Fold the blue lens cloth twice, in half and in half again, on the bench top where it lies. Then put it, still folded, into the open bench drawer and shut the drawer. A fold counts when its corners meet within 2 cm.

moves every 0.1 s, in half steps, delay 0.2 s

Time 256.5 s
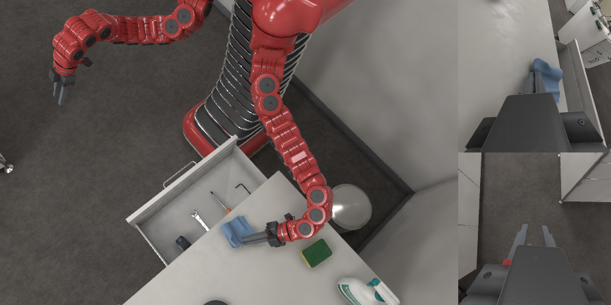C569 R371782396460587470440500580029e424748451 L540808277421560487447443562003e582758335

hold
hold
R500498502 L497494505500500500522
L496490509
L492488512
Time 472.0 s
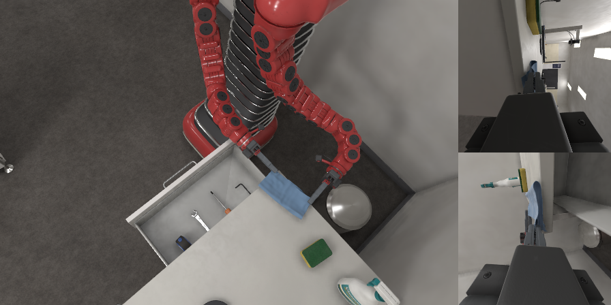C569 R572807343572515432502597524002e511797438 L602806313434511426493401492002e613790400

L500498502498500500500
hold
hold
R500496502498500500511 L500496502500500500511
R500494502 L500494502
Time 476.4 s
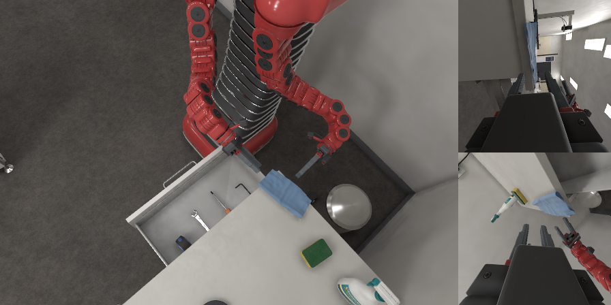C569 R551782337575538445526559577025e499777419 L593808341428504430497400497044e606797421

R479478464539514493500 L468504533498504502500e484502530
R483482464539514493500 L468502531498504502500e488498530
R483480462537514493500 L468502529498504502500e486498530
R483482462539514493500 L466504531
R481482462540514495500 L466504531498504500500
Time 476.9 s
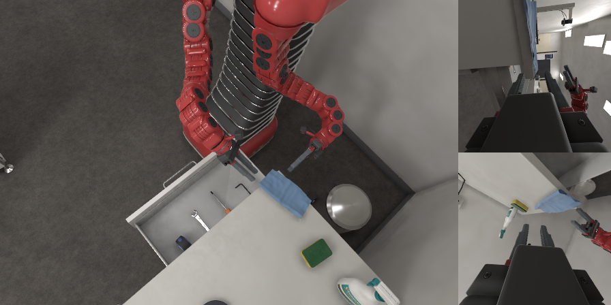C569 R546778329574548452536531588025e494764407 L586810348427503432498400498044e602798427

R483484466538514495500 L470504528
R487488478526510497500 L479502521
hold
hold
R500496502
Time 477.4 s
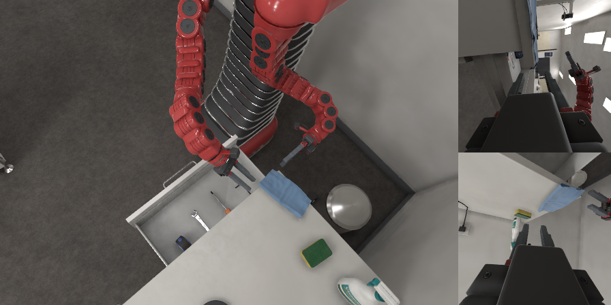C569 R543776321572557461545504589025e488749395 L580811354425502433498400499044e597799433

hold
hold
hold
L486498490e497498494
L473498477
L461498469
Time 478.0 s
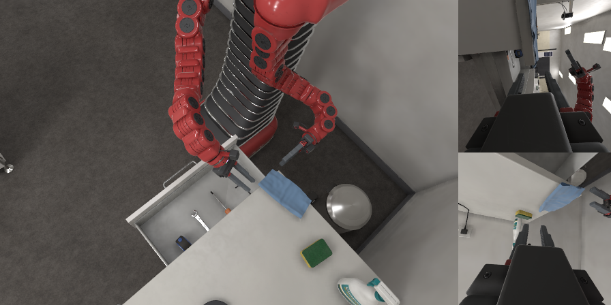C569 R543775320572557461546503589025e488748395 L579811354425502434498400499044e597799434

L461500467
L465498466500500500500
L463498467
L466498470
L468498472
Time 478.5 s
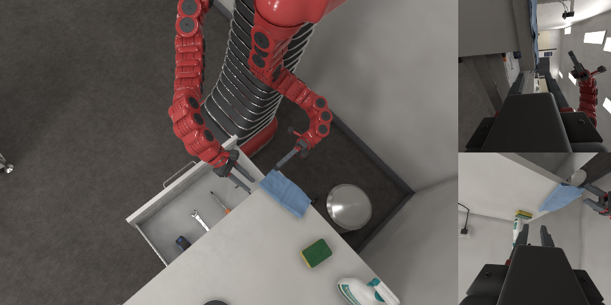C569 R543775320572557461546503589025e488748395 L573812348425502434499400499044e594800431

L468498474
L468498474
L468496474
L470496474
L470496474
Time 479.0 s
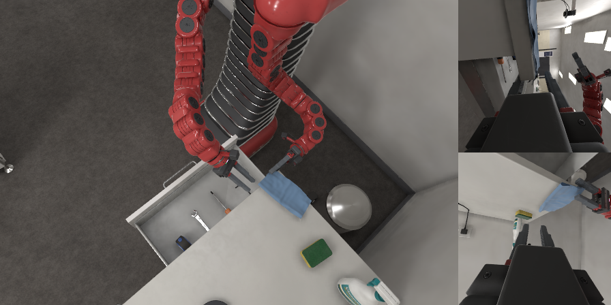C569 R543775320572557461546503589025e488748395 L565812341425502434499400499044e590802427

L470496476
L480496485
hold
hold
L500498502
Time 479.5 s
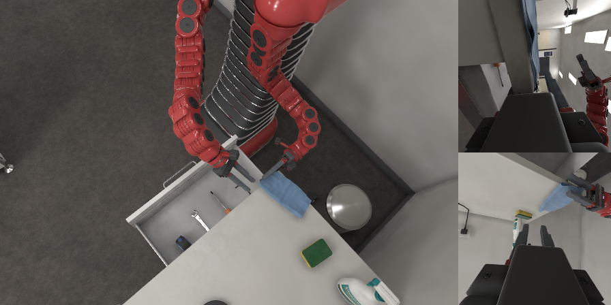C569 R543775320572557461546503589025e488748395 L559811335425502434499400499044e587803424

hold
L500498502500500500471
L501496504
L501494504
L499490504
L498490502502500498500
L500490502
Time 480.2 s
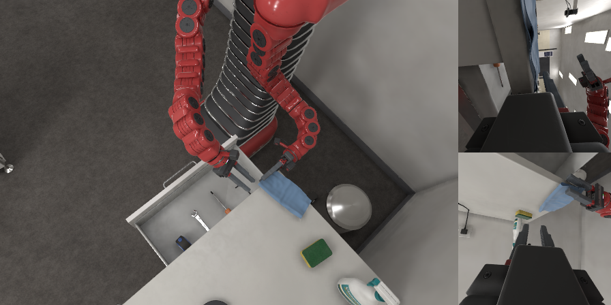C569 R543775320572557461546503589025e488748395 L558811335425502434499400499028e587803424

L500492500
L500492500
hold
hold
hold
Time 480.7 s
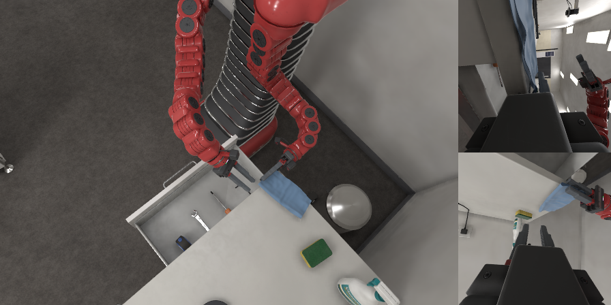C569 R543775320572557461546503589025e488748395 L558810335425503434498400498015e587802424

L500496502500490500500
L500494500500484500500
L498494500500484500500
L498496502
hold
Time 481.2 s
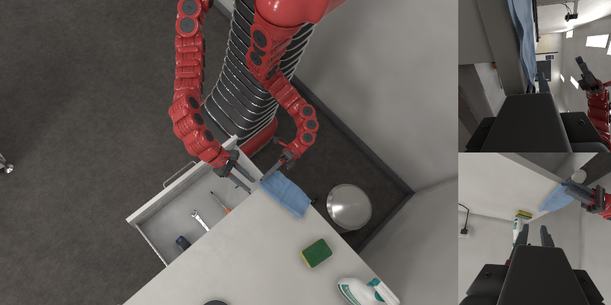C569 R543775320572557461546503589025e488748395 L558809335429504430498400497015e585802426

hold
hold
L500498502500500500497
L500500502
hold
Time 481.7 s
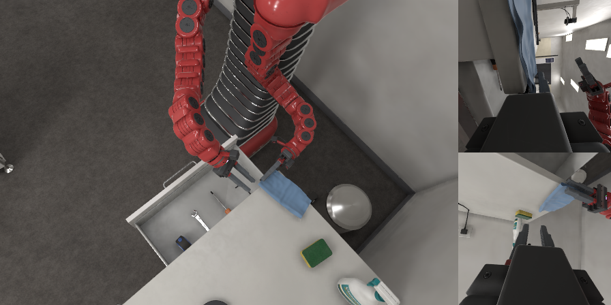C569 R543775320572557461546503589025e488748395 L558809335430503428498400497015e583802428

L500500502498500500497
hold
L500498502500500500497
hold
hold
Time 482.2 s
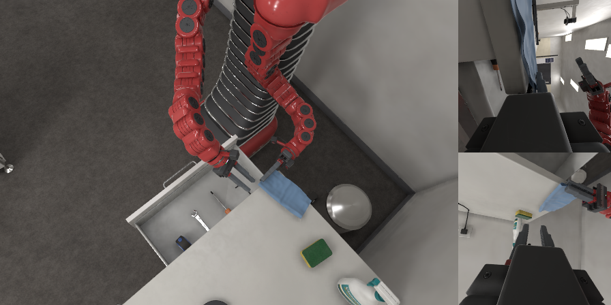C569 R543775320572557461546503589025e488748395 L558810334430503428498400498002e583803428

hold
L502488502508500511500
L504476499517500522500
L506468499526500531500
L506464497529500532500
L508466497529500534500
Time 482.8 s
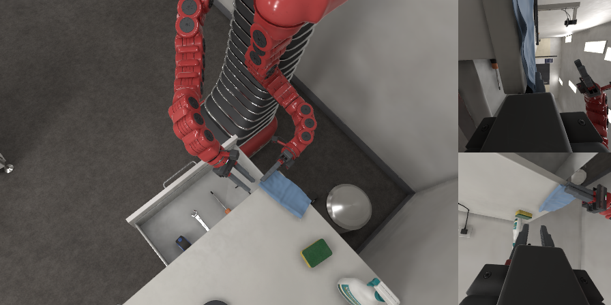C569 R543775320572557461546503589025e488748395 L559808334430503428505401491002e585802427

L507464495527500535500
L509464495527500535500e524486495
L511464492527500535500
L515466490527500535500
L517468490527500535500
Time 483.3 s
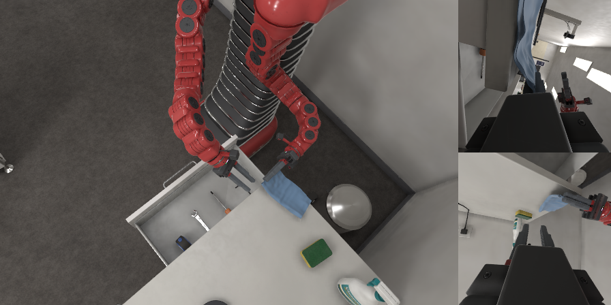C569 R543775320572557461546503589025e488748395 L560801333430501429527408472002e588799427

L516470488527500533500
L518472487527500533500
L520472485527498533500
L520472485527498535500
L522474485527498535500
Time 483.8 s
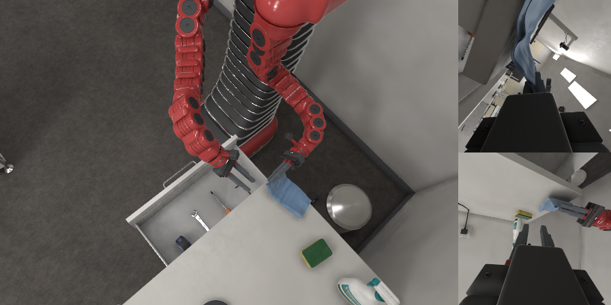C569 R543775320572557461546503589025e488748395 L563795330430499429548425454002e593796425

L520476485525500533500
L515484490517500522500
L508492497510500511500
L502496502
hold
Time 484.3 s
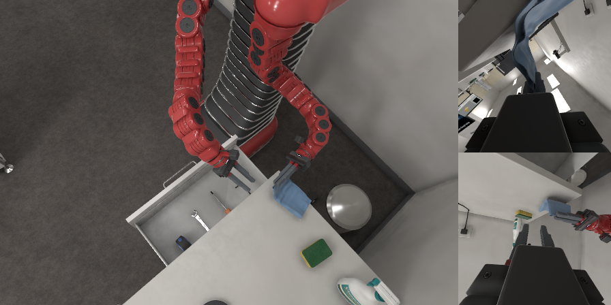C569 R543775320572557461546503589025e488748395 L568790326430496428563448442002e597794422

hold
L509494495510500513500
L520488487519500524500
L528484480529500532500
L527484478529500534500
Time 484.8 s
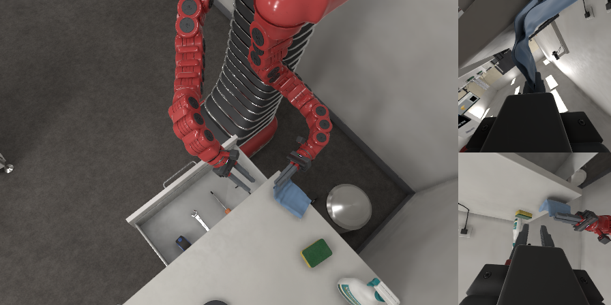C569 R543775320572557461546503589025e488748395 L569790326431496428565454440002e598793421

L527486478529500536500
L527488478529500536500
L529492478529500536500
L529494478529500534500
L529498478531498534500
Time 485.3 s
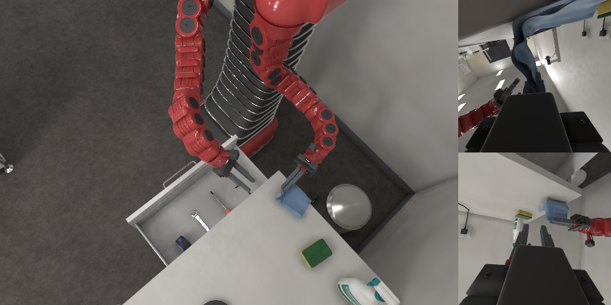C569 R543775320572557461546503589025e488748395 L575788320432494427573486433002e602791415

L529500478531498534500
L529502478531498536500
L527504478529500536500
L527506478529500536500
L528510480529498534500
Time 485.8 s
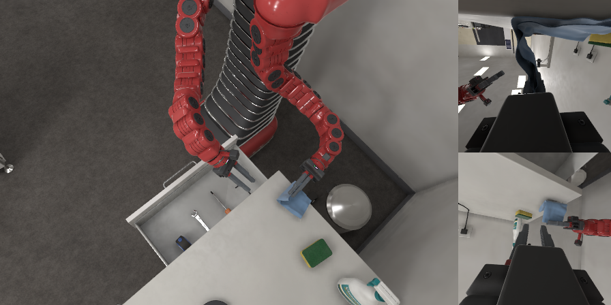C569 R543775320572557461546503589025e488748395 L580788316433493426572517433002e605790411

L524512481531500534500
L524514483531500534500
L524514483531500536500
L522514483529498536500
L522518483531498536500
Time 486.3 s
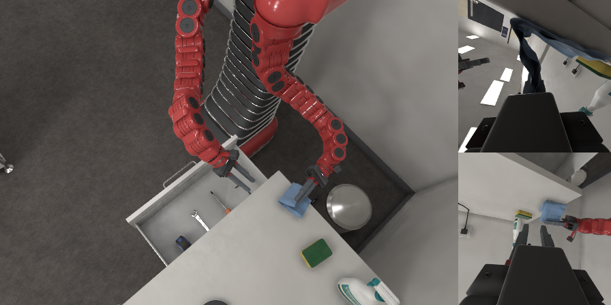C569 R543775320572557461546503589025e488748395 L586791311435493425563550441002e607789405

L520520485531498534500
L518520487531500534500
L519522489529500534500
L515520490529500534500
L513520490529500534500
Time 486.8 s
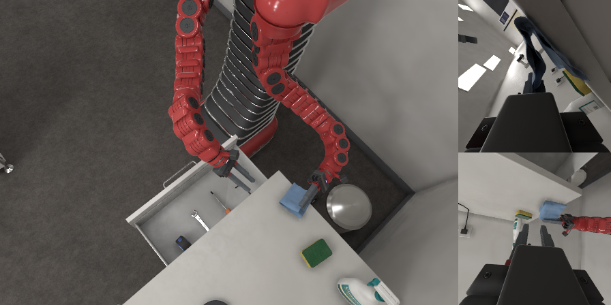C569 R543775320572557461546503589025e488748395 L591795307437493423546577456002e607789401

L511520492531500534500
L509518493531500536500
L507520495531498536500
L506518497531498536500
L504516499529500534500
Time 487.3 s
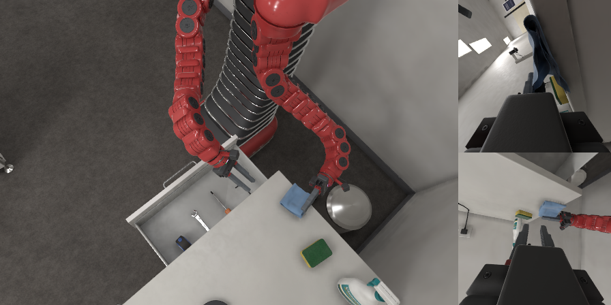C569 R543775320572557461546503589025e488748395 L593800304438494422523594475002e607789396

L502514502529500532500
L502510502519500524500
hold
hold
hold
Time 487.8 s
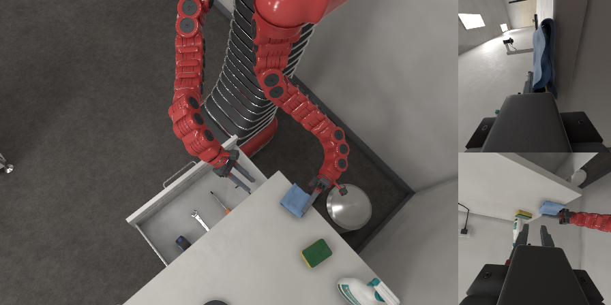C569 R543775320572557461546503589025e488748395 L594804304440496420499600496002e607789394

L504496501500496498500
L506498501500492500500
L506498501
hold
hold
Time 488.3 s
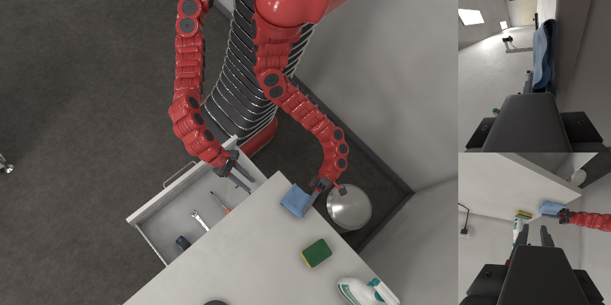C569 R543775320572557461546503589025e488748395 L595804303441496419498600497002e606789395

hold
L500494502500500500511
L500492502
L500490502
L500488502
hold
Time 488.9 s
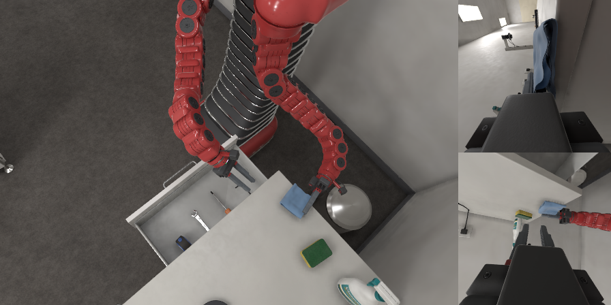C569 R543775320572557461546503589025e488748395 L595804303443496418497600497011e606790397

hold
L510496497
L521496489
L530494482
L530496482
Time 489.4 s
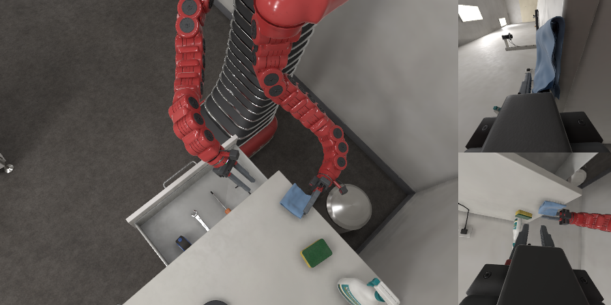C569 R543775320572557461546503589025e488748395 L596803303443496418497600497013e606789397

L520496487
hold
hold
hold
L518496528500502498500
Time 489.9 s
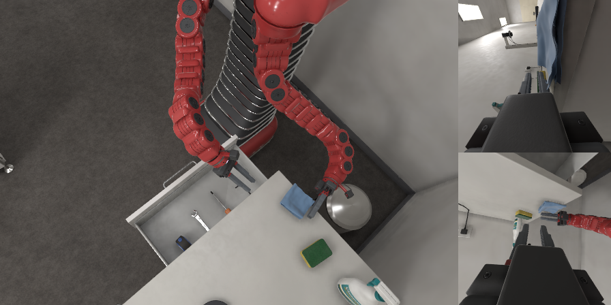C569 R543775320572557461546503589025e488748395 L601803300443496418497600497013e608785388

L535496552
L550494572502504498500
L549496578502506500500
L545498579502508500500
L539504577502508500500
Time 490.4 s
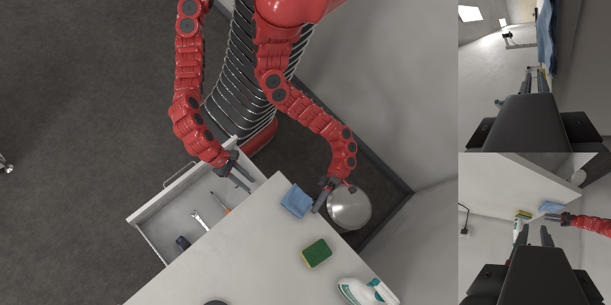C569 R543775320572557461546503589025e488748395 L605803306442497419498600497013e611783390

L524516573504512497500
L513526565504512497500
L502520544502512498500
hold
hold
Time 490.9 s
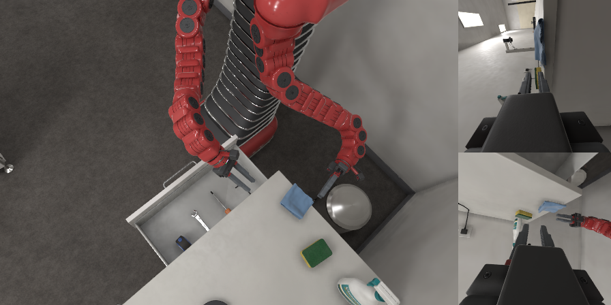C569 R543775320572557461546503589025e488748395 L613806322437499423499600500013e622780397

hold
hold
hold
hold
L500498502471500466531
L498498502444500433500
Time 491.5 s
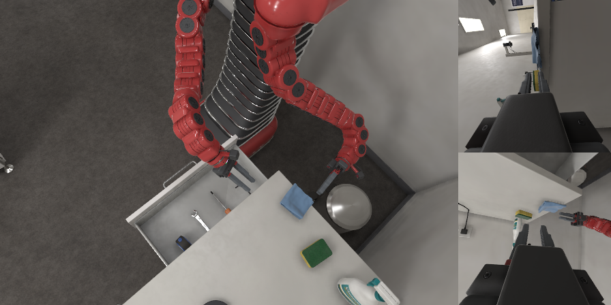C569 R543775320572557461546503589025e488748395 L613807324435500424500600500013e623780397

L499496504421498406500
L499496504416500400500
L501496504414500399500
L502496502414500399500
L501498504414498401500
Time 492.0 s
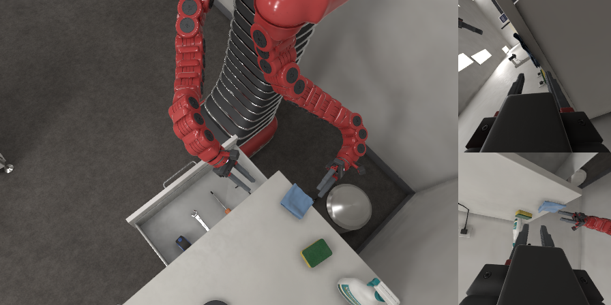C569 R543775320572557461546503589025e488748395 L613807324435500424542583464044e622785402

L500498502416500398500
L499496504416500398500
L501496504416500398500
L499498504416500400500
L500498502416500400500
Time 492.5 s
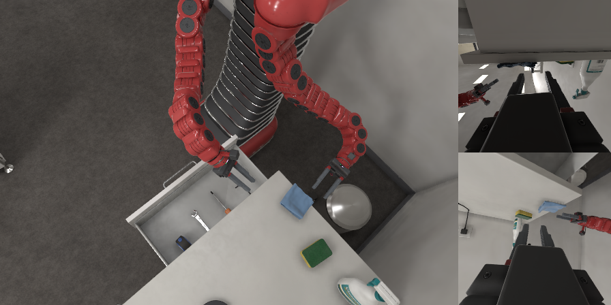C569 R543775320572557461546503589025e488748395 L613807323435500424576500435044e622788403

L500498502416500398500
L500496502416500398500
L501498504416500398500
L501498504420500404500
L498496502442500431500
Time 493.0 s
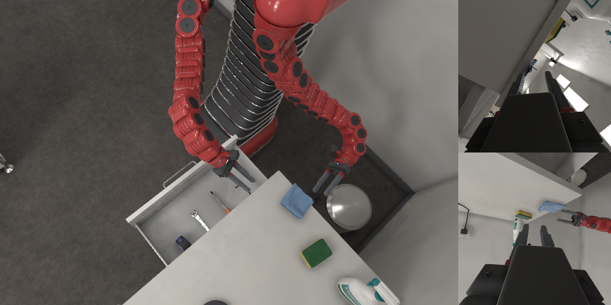C569 R543775320572557461546503589025e488748395 L613807323435500424542417464044e621789404

L498496502469500464500
hold
hold
hold
L490506497500498500497
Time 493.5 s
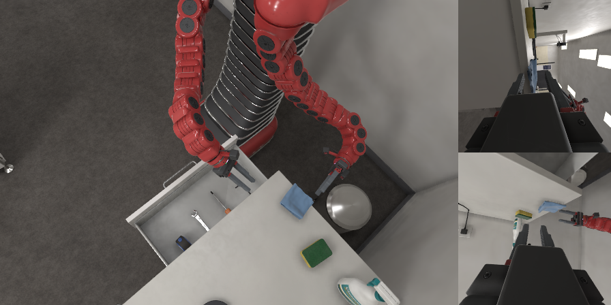C569 R543775320572557461546503589025e488748395 L613807324435500424500400500044e621789404

L481514491500496500500
L472518486500494500500
L472514486
L478508485500496500500
L482504486
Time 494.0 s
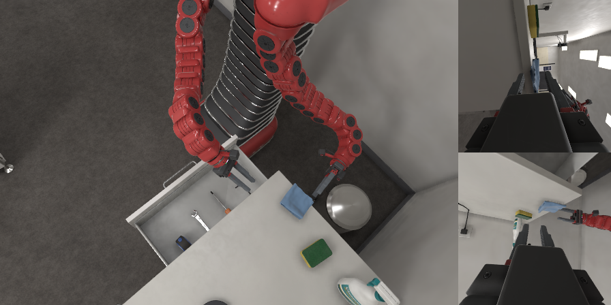C569 R543775320572557461546503589025e488748395 L610809322437500423500400500044e618792404

L486500486500498500497
L486498486
L486498486500500500497
L486498488
L491498491500500500497
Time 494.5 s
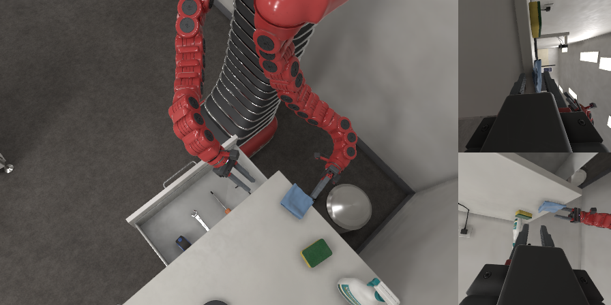C569 R543775320572557461546503589025e488748395 L606810318438500422500400500035e614795403

hold
L498498500500500500497
hold
hold
L498498498500512500500
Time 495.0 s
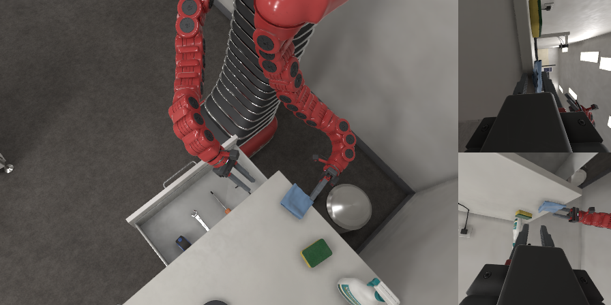C569 R543775320572557461546503589025e488748395 L604811316438500422500400500029e612795402

L495496497500520500500
L495492497500520500500
L498494498500512500500
L498496502
hold
hold
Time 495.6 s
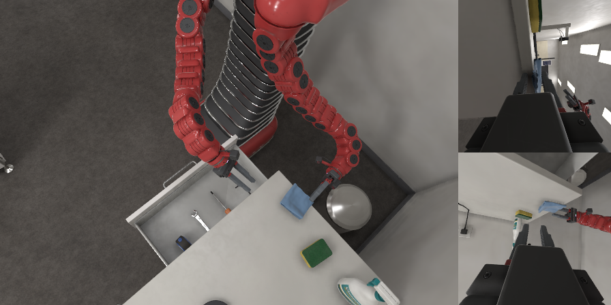C569 R543775320572557461546503589025e488748395 L604811316430500428500400500029e619789396

hold
hold
L500496500500500500497
L500494500
hold
L498494500498500500497
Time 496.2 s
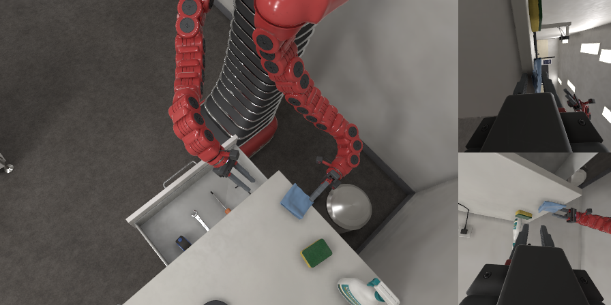C569 R543775320572557461546503589025e488748395 L603810316430500429500400500029e620789395

L498494500498500500497
hold
L498494500500500500497
hold
L498496500498500500497
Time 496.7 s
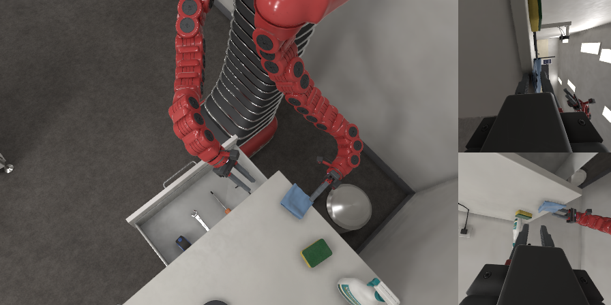C569 R543775320572557461546503589025e488748395 L603810316430500429500400500021e620789395

hold
L498496500498498502497
hold
L498494500500500500497
hold
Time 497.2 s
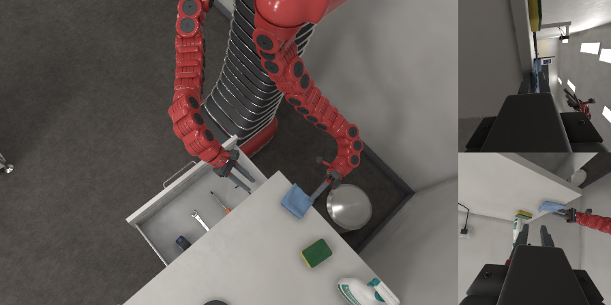C569 R543775320572557461546503589025e488748395 L603810316430500429500400500016e620789395

L498494500500500500497
hold
L498496500498500502497
L498496500498500500500
L498496500498500500497
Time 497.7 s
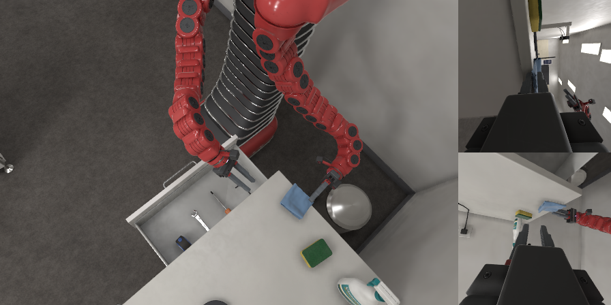C569 R543775320572557461546503589025e488748395 L603810316430501429500400499006e619789396

hold
L500496502
hold
hold
L501496504500500500507
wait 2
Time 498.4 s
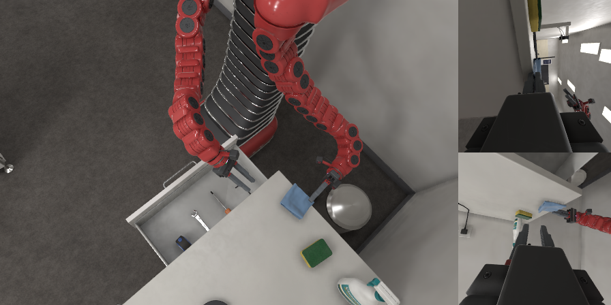C569 R543775320572557461546503589025e488748395 L603810316430500429500400500003e620789395

hold
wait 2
L503488504505500495500
L503480504509500491500
L501472504513500488500
L499470504513500488500
